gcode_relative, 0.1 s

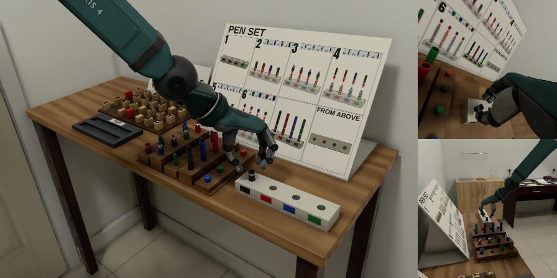R 656 -196 866, 6 -10 -99, 97 -24 8, 30, tips 15 24 124, 21 69 126, 4 69 125. Camera 322 -692 1257, 39 78 -48, 88 -48 -7

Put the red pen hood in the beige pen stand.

G91 G1 X-0.1 Y0.4 Z5.5 A1.4 B0.3 C-1.2 S30.2
